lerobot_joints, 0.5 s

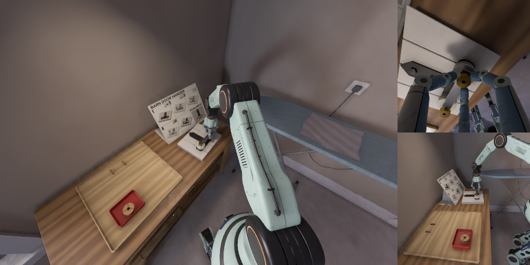R joints 14 52 74 3 46 138, 573 -153 81, 0 0 -100, -90 -44 0, 30, tips 0 -23 145, 20 12 145, -19 13 145. Torso joints 282. Base. Camera 43 177 790, 60 -27 -75, -42 -91 0
{"j1.pos": 14.3, "j2.pos": 52.3, "j3.pos": 74.5, "j4.pos": 2.7, "j5.pos": 46.3, "j6.pos": 137.6, "grip.pos": 21, "thumb_x.pos": 0.0, "thumb_y.pos": -23.2, "thumb_z.pos": 144.7, "index_x.pos": 19.8, "index_y.pos": 11.7, "index_z.pos": 145.1, "middle_x.pos": -19.5, "middle_y.pos": 12.9, "middle_z.pos": 144.7, "t1.pos": 282.3, "forward.pos": 0.0, "left.pos": 0.0, "turn_left.pos": 0.0}

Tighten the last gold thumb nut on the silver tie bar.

{"j1.pos": 14.3, "j2.pos": 52.5, "j3.pos": 74.3, "j4.pos": 2.5, "j5.pos": 46.2, "j6.pos": 110.1, "grip.pos": 26, "thumb_x.pos": 0.0, "thumb_y.pos": -26.8, "thumb_z.pos": 146.8, "index_x.pos": 22.7, "index_y.pos": 13.1, "index_z.pos": 147.2, "middle_x.pos": -23.0, "middle_y.pos": 13.0, "middle_z.pos": 146.9, "t1.pos": 282.3, "forward.pos": 0.1, "left.pos": -0.1, "turn_left.pos": 0.0}
